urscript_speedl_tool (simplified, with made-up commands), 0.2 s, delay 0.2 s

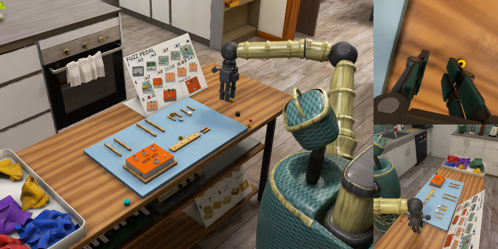R 196 1016 1734, -1 100 -1, 61 1 79, 33. Base. Camera 1080, 0 57 83, 100 0 0

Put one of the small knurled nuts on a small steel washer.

speedl(in_tool([0.006, 0.075, 0.028, 0.00, 0.02, -0.05]), a=5)
rq_move(180)
set_base([0.000, 0.000, 0.00])
